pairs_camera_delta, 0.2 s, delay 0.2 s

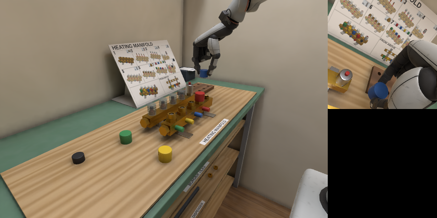R 174 -166 771, 2 91 41, -68 -29 67, 16, tips 21 41 176, 22 91 178, 10 64 89, -15 61 79, -31 60 72. Base. Camera 321, -2 -91 -41

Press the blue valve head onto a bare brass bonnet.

position x=-38 y=+40 z=-88 rotation rx=-0.7 ry=+0.0 rz=+0.0 grip=-15 thumb thumb_x=+2 thumb_y=+23 thumb_z=-7 index index_x=+3 index_y=-23 index_z=-7 middle middle_x=+0 middle_y=+0 middle_z=+0 ring ring_x=+0 ring_y=+1 ring_z=+0 little little_x=+1 little_y=+0 little_z=+0
